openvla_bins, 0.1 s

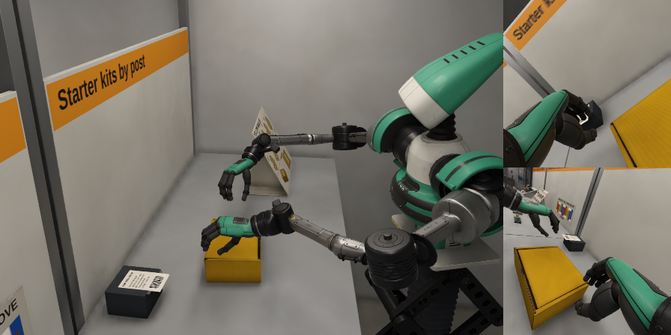R -50 98 1512, -5 100 -4, -79 -6 -61, 41, tips 15 17 124, 21 73 125, 4 73 126, -12 76 122, -27 75 109. L -101 217 1238, -53 76 38, 84 53 10, 25, tips 15 -27 125, 21 -67 125, 4 -67 125, -13 -68 122, -27 -70 109. Base. Camera 809, 0 -92 -38

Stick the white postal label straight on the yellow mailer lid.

123 127 127 132 103 130 86 128 129 128 128 127 128 128 127 128 128 127 128 128 127 128 111 132 111 128 128 132 69 128 128 128 128 128 128 128 128 128 128 128 128 128 128 128 128 128 128
